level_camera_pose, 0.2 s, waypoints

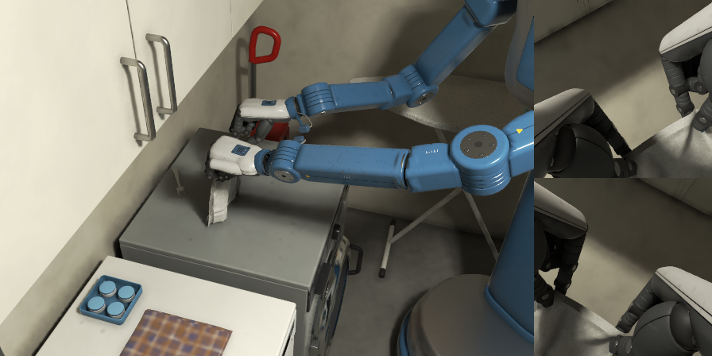R -90 999 1344, -49 87 -5, -86 -47 19, 0, tips 21 53 178, 24 73 178, 9 65 88, -14 62 79, -31 60 72. L -132 996 1219, -38 87 32, 80 48 -35, 0, tips 21 -53 178, 23 -74 179, 9 -64 89, -14 -61 79, -31 -60 71. Camera 2044, 0 64 77, 100 0 0
R478750586451587495414453519000t500500500i500500500m500500500r500500500l500500500 L467749555462587532580548465000t500500500i500500500m500500500r500500500l500500500

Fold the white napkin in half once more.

R482752585452587495414453519000t503533487i505470486r499500500l501500500 L471751553462587532580548465001t504468488i506531486r500499500
